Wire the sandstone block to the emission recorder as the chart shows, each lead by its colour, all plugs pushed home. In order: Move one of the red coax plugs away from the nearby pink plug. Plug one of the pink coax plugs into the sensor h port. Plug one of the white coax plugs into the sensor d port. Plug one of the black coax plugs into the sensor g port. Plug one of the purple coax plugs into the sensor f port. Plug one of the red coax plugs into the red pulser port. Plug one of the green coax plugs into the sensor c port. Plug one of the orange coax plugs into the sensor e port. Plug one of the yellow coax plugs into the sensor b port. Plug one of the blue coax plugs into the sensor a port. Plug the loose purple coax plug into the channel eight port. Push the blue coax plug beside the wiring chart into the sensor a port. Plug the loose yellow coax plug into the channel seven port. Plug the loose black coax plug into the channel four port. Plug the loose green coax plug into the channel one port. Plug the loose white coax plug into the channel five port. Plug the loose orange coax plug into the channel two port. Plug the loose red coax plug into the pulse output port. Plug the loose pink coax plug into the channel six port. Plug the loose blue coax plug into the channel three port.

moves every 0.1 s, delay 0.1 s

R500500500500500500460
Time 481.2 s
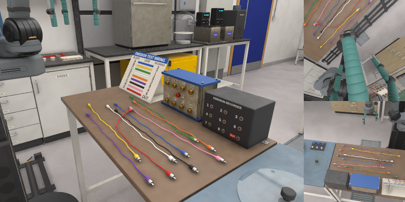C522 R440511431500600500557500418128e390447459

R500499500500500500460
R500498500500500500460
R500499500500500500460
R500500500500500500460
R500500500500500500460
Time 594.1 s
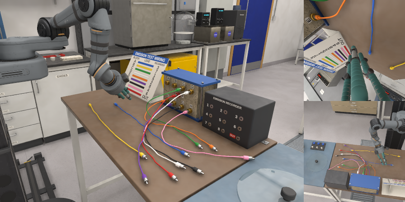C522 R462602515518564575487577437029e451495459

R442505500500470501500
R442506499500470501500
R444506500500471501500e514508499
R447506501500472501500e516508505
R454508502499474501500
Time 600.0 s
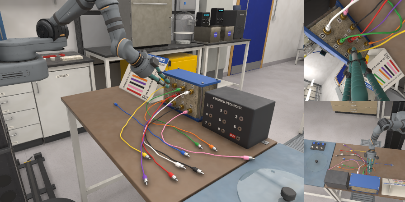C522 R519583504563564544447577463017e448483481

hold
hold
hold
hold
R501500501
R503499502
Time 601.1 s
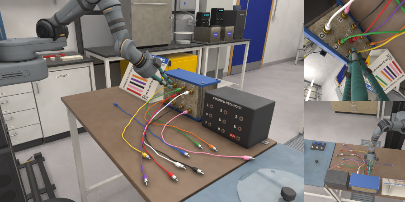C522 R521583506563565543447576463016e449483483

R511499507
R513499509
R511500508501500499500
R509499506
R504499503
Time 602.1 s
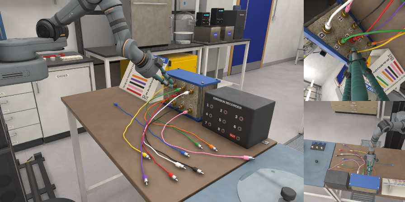C522 R523584507563565543447576463016e450484484

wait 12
R499499500500500500515
R498498499500500500512
R495495498
R492492496500499500500
R482488496500496500500
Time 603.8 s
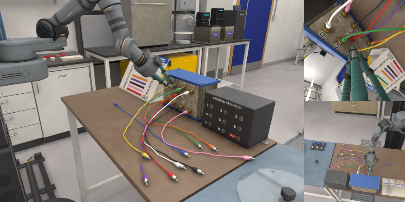C522 R521581506562565544447576463029e448481483

R472485496501493500500
R465486499501486500500
R461491503500478500500
R461497508500474500500
R461502510501473501500
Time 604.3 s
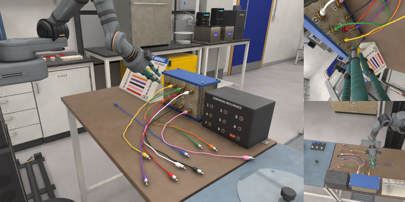C522 R503575507548565559461576449029e444475475

R460508510501472501500
R459513509501472501500
R462518509501472501500
R465522508501472501500
R467526508500473500500
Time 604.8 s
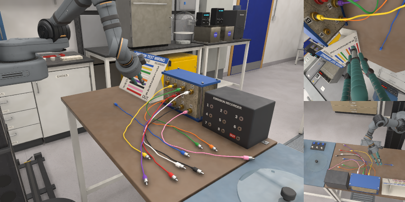C522 R482583511513564575489577437029e451482467

R468528508500473500500
R470529508500473500500
R471529508500473500500
R471530508500474500500
R472530509499475500500
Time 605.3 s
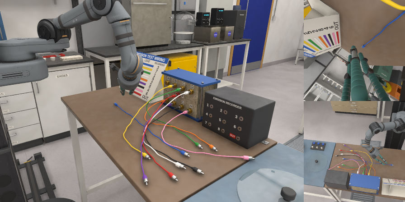C522 R466598515475564573521577440029e462497469

R477527508499478500500
R484522507499482500500
R490515506499490500500
R494509504500496500500
R497504502
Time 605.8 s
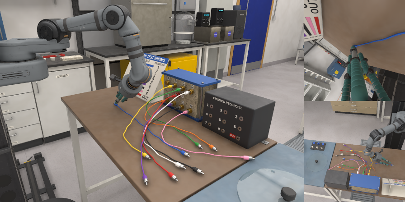C522 R458609519456564563536577447029e468507477

hold
hold
hold
R499500502
R497500505
R494501510
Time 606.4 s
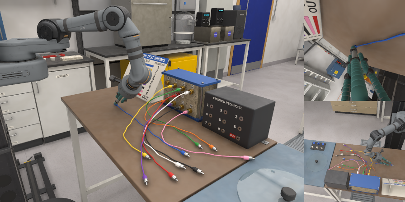C522 R457609520456564563536577447029e468507478

R492503514499501499500
R491506515
R491508513
R495511508
R498512503
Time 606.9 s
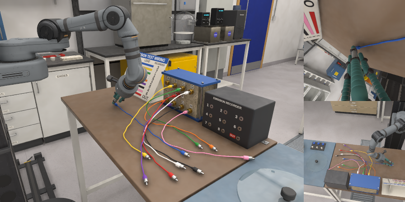C522 R452613527457565563536576446029e467508483

R500509501
R500506500500500500472
hold
R500502500
hold
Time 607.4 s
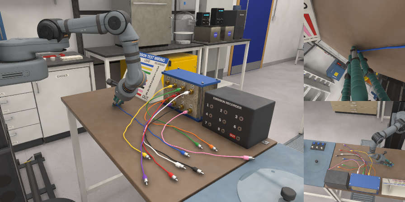C522 R452616527457564563536576447020e468511483

R500501500
hold
hold
hold
hold
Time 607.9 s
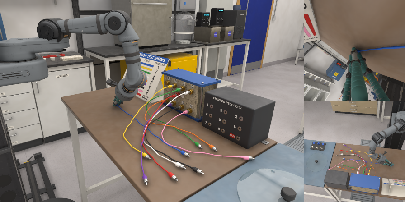C522 R452616527457564563536576447017e468512483

hold
hold
R500500500
R501496500
R503490500500501500500
R506481498500505500500
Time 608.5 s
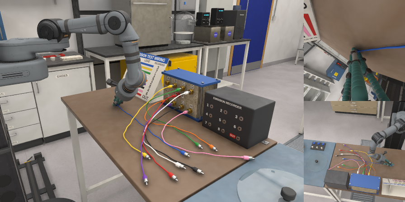C522 R453615527457565563536576446016e467509483

R510473497500510500500
R514468496501516500500
R517466496501522501500
R520468495501525501500
R523469495501526500500
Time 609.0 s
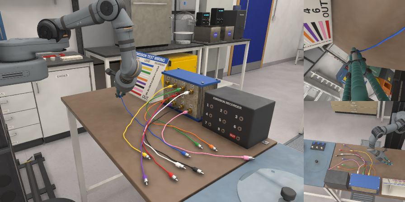C522 R460599525477565572520576438016e460493476

R524471495501525500500
R525473495501525500500
R527474495501526500500e480475498
R529475493501526500500
R531478492500525500500
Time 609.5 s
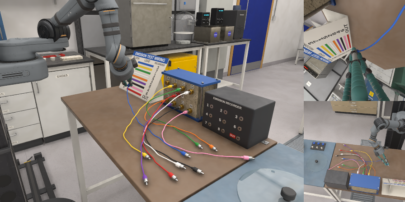C522 R474584522514565575489576436016e448478474

R532482492500525500500
R534486493500526500500
R536489493500526500500
R536494493500526500500
R536499493500526499500
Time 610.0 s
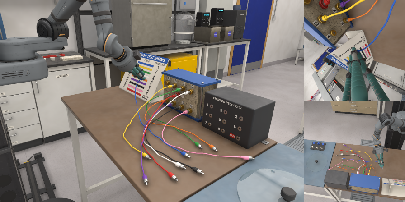C522 R492576518546564561460576449016e440472482

R535504495499523499500
R532509497499518500500
R527514499499511500500
R520516500499505499500
R512513500
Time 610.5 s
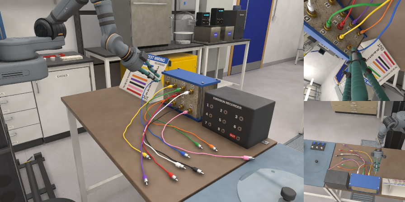C522 R508580516563564543447576464016e443478490

R505509501
R501505501500500500500
hold
R500500500
hold
